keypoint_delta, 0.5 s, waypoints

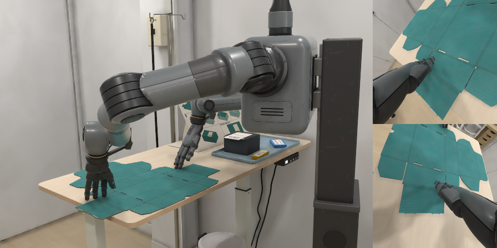R 46 469 1560, 42 90 13, -86 44 -26, 28, tips 58 103 74, 33 143 96, 6 153 102, -22 145 97. L -258 481 1166, 15 93 -33, 38 -37 -85, 28, tips 58 -103 74, 33 -143 96, 6 -154 98, -22 -144 97. Base. Camera 1392, -1 21 98, 100 3 0

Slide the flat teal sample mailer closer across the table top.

R499506499504497500513495502t502500500i500500500m500495506r500500499 L500503499501501503504498494t501500500i500500500m500505507r500500500 B492500500
